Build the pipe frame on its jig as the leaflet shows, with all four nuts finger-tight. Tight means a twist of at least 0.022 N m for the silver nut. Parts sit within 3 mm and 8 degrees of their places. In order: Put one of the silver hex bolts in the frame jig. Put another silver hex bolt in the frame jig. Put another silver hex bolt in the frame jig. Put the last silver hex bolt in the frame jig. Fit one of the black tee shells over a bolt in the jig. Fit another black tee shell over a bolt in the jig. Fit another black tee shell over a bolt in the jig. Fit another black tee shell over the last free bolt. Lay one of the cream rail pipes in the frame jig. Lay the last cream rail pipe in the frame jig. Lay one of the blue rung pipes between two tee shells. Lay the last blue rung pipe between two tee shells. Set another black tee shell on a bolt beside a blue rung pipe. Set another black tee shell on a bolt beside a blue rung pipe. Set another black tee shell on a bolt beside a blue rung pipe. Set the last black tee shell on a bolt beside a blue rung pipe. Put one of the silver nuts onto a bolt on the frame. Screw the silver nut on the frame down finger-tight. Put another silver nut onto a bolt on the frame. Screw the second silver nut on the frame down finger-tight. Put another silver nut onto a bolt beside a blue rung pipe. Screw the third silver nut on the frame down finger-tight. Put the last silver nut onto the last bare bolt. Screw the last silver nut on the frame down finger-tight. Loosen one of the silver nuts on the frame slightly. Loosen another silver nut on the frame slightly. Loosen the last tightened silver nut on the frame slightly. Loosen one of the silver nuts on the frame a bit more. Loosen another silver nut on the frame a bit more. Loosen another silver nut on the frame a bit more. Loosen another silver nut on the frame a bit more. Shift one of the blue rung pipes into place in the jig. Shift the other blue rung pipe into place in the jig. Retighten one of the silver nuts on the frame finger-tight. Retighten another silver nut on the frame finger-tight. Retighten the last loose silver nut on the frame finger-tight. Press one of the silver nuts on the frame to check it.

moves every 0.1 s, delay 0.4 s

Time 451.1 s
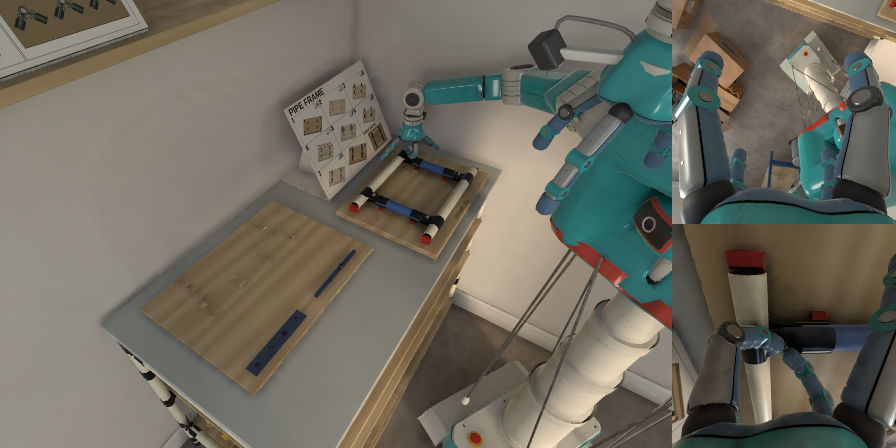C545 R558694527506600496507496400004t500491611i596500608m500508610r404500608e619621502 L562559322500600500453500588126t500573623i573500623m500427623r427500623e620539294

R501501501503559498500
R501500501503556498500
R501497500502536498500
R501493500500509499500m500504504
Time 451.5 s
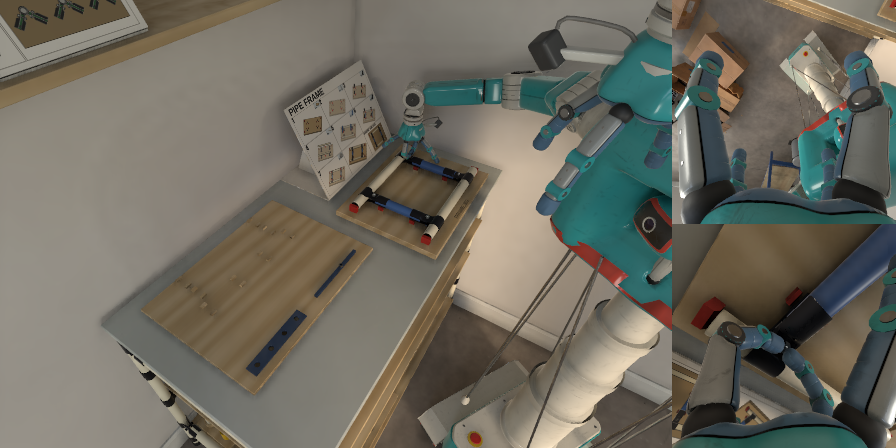C545 R558694527506600497428502431004t500491611i596500608m500508610r404500608e620625501 L562559322500600500453500588126t500573623i573500623m500427623r427500623e620539294

R500493500499478501500
R500495500497454502500m500501500
R501497500497444502500m500499498
R501498501497442502500m500498498
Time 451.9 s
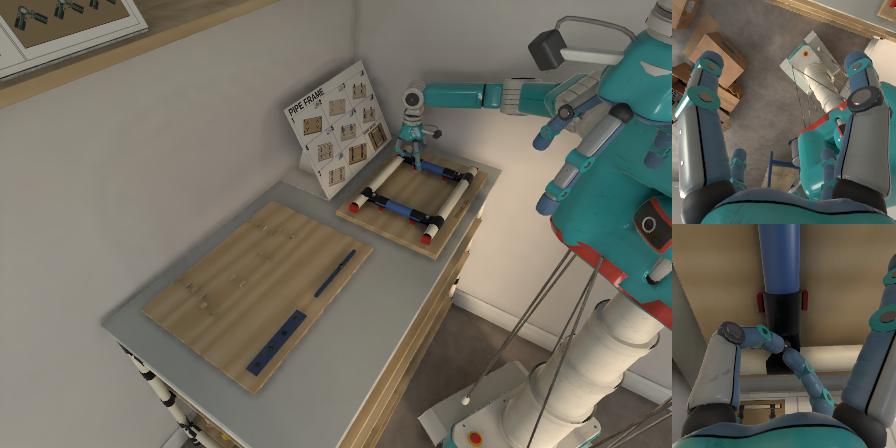C545 R558694527506600496401505487005t500491611i596500608m500509611r404500608e620626500 L562559322500600500453500588126t500573623i573500623m500427623r427500623e620539294

R500498500496442502500
R500498500496442502500
R500499500497442503500
R501500500497446503500
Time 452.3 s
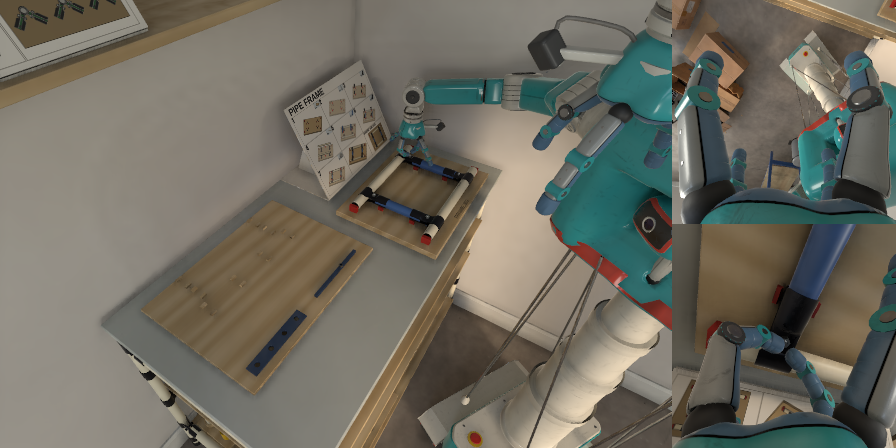C545 R558692527506600497432502427006t500491611i596500608m500511612r404500608e620622502 L562559322500600500453500588126t500573623i573500623m500427623r427500623e620539294

R501499500498466501500
R500498500499488500500
R500498500
hold
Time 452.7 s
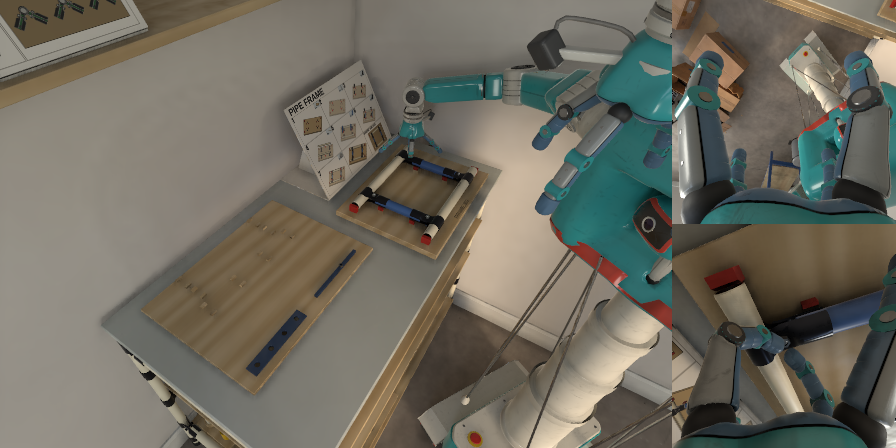C545 R558693527506600496512496401005t500491611i596500608m500510611r404500608e620619503 L562559322500600500453500588126t500573623i573500623m500427623r427500623e620539294

R500499500
R500503500
R500506500501504500500
R500504500502525499500
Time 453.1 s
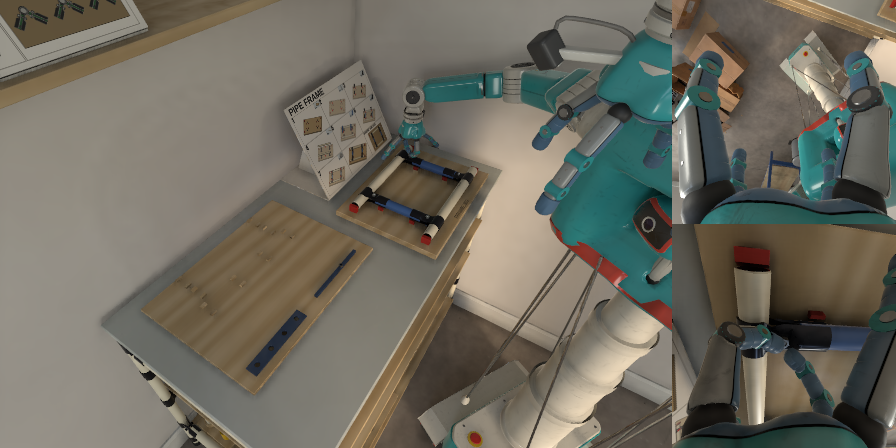C545 R558693527506600496532494405005t500491611i596500608m500510611r404500608e619619503 L562559322500600500453500588126t500573623i573500623m500427623r427500623e620539294

R501501500503547498500
R501501500503557498500
R501501501503559498500m500501502
R501500500503559498500
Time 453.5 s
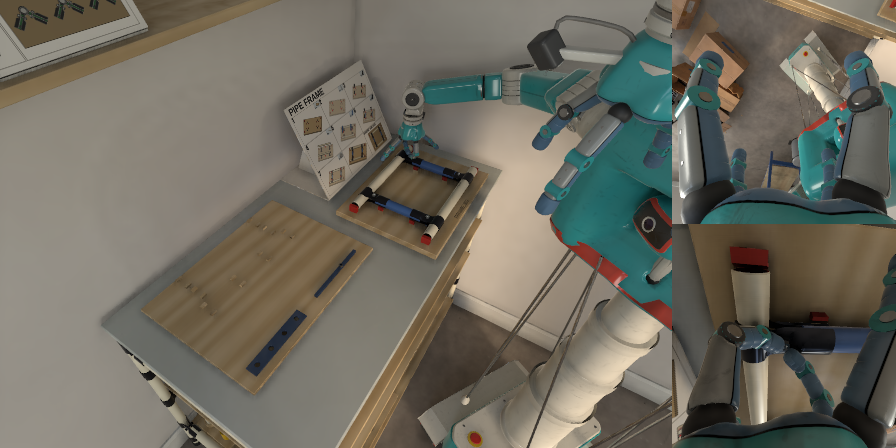C545 R558694527506600496517496401005t500491611i596500608m500509610r404500608e619620502 L562559322500600500453500588126t500573623i573500623m500427623r427500623e620539294

R501500500503558498500
R501501500503559497500
R501500500503555497500m500502503
R501496500502534498500m500503503
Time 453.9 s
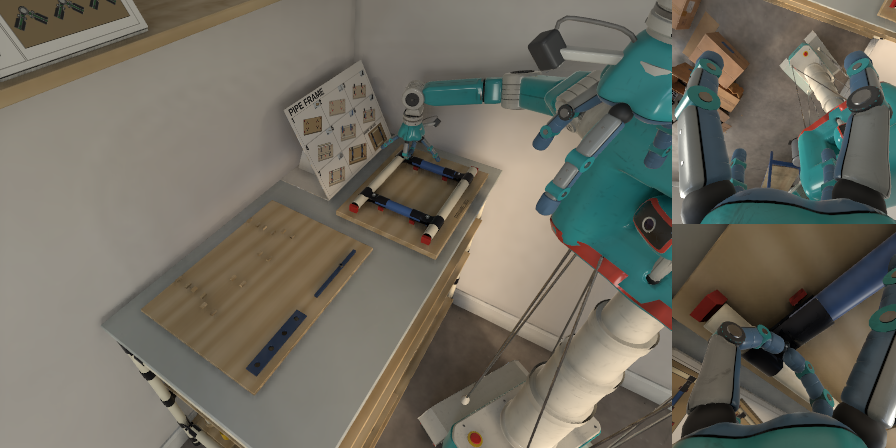C545 R558694527505600496435501424004t500491611i596500608m500508610r404500608e620624501 L562559322500600500453500588126t500573623i573500623m500427623r427500623e620539294

R501493501501509499500
R501493501499478501500
R501495500497453502500m500500499
R500498500497444502500m500499499
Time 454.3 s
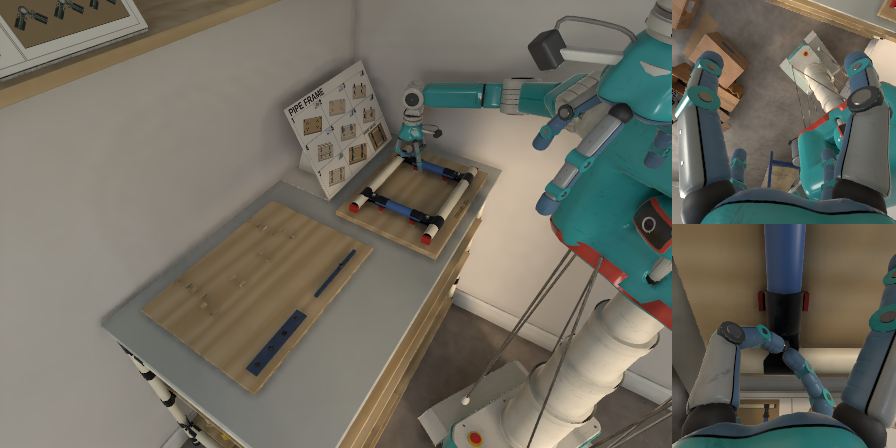C545 R558694527506600496401505486005t500491611i596500608m500509611r404500608e620627500 L562559322500600500453500588126t500573623i573500623m500427623r427500623e620539294

R500499500496442502500
R500498500496442502500
R500498500497442503500
R501499500497442503500
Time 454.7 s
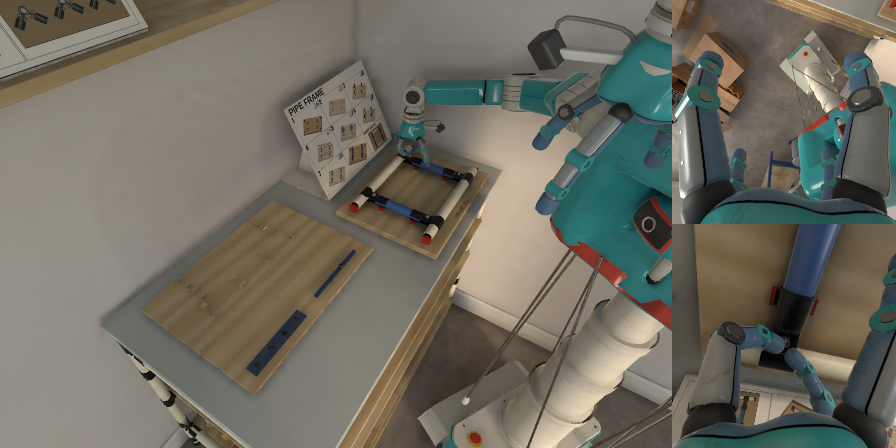C545 R558693527506600497424502435006t500491611i596500608m500510612r404500608e620623501 L562559322500600500453500588126t500573623i573500623m500427623r427500623e620539294

R501500500497446502500
R500503500498466501500
R500506500499492500500
R500504500501523499500
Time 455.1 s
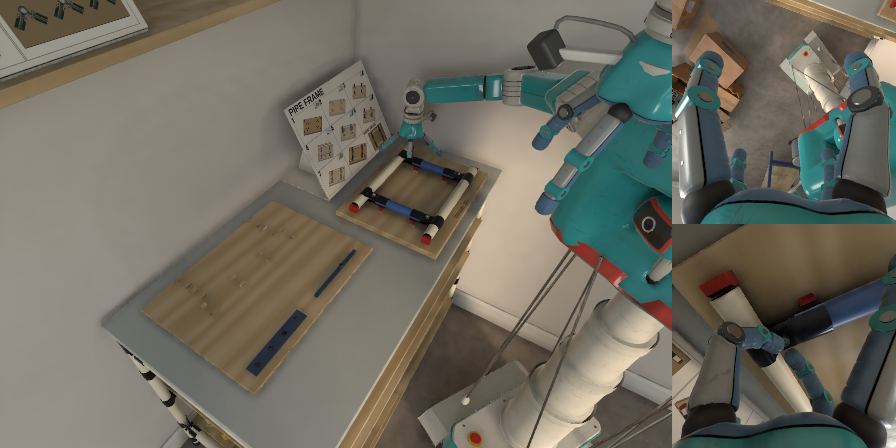C545 R558693527506600496502496400006t500491611i596500608m500510612r404500608e620620503 L562559322500600500453500588126t500573623i573500623m500427623r427500623e620539294

R501502501503547498500
R501501501504557498500
R501501500503560498500
R501501500503560498500t500498502
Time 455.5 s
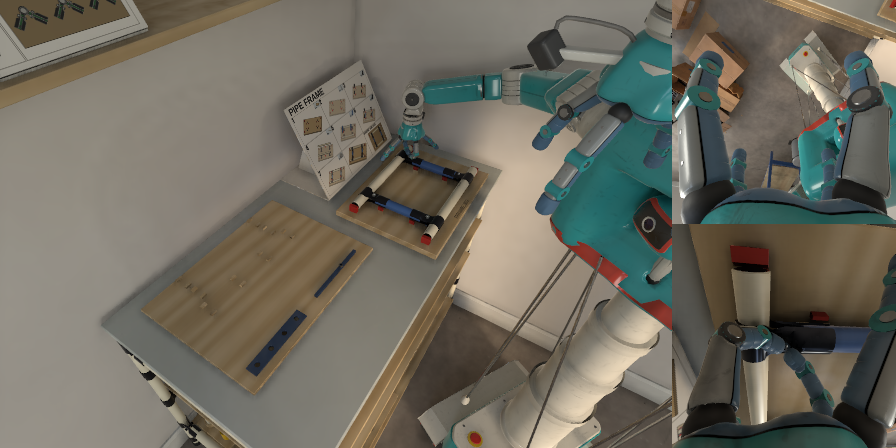C545 R558694527506600496517495402004t500492610i596500608m500509610r404500608e619620502 L562559322500600500453500588126t500573623i573500623m500427623r427500623e620539294

R501501500503559497500
R501501500503560497500m500502502
R501500500503556498500
R502497500502535499500t500498503
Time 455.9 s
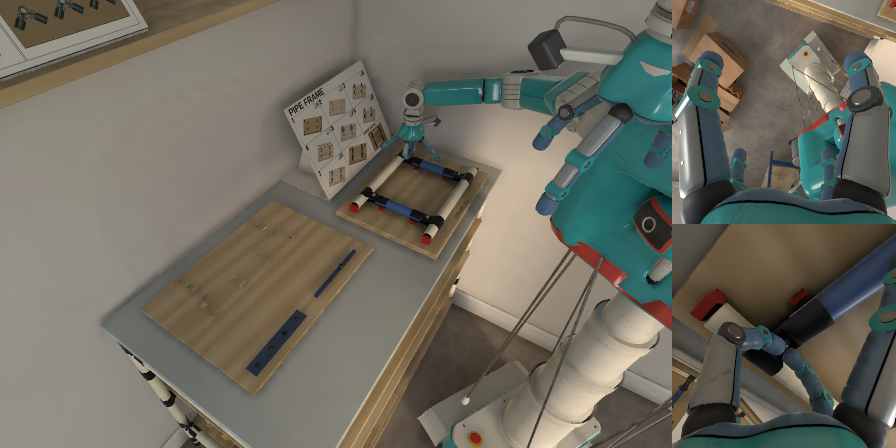C545 R558694527505600496436501423003t500492610i596500608m500508610r404500608e620624501 L562559322500600500453500588126t500573623i573500623m500427623r427500623e620539294

R502493500500509499500m500503503
R501493500499478500500t500498502m500502502
R500495500498454502500t500500499m500500499
R500498500497444502500m500499499
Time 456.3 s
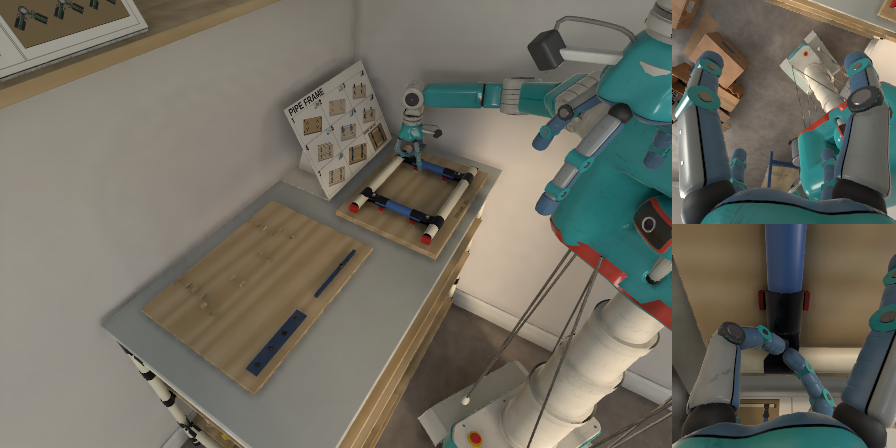C545 R558694527505600496401505486005t500491611i596500608m500509611r404500608e620627500 L562559322500600500453500588126t500573623i573500623m500427623r427500623e620539294

R500499501496442502500t500501499
R500498501496442502500t500501499
R500498500496442503500
R500499499497442503500
